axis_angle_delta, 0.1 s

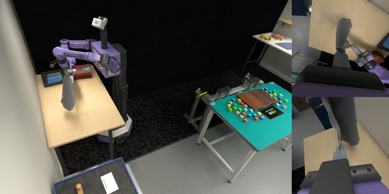R 443 116 1092, 28 75 -60, 94 -35 0, 2. L 489 212 1259, -12 -2 -99, 11 -99 0, 2. Base. Camera 761 1651 2219, -47 -60 -65, -83 56 8

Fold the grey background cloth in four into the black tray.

right position: -0.3 -1.6 1.8; rotation: -0.86 0.35 -0.38 9.3; gripper: 0.0
left position: -0.5 0.6 -0.3; rotation: 0.23 -0.97 0.00 1.4; gripper: 0.0
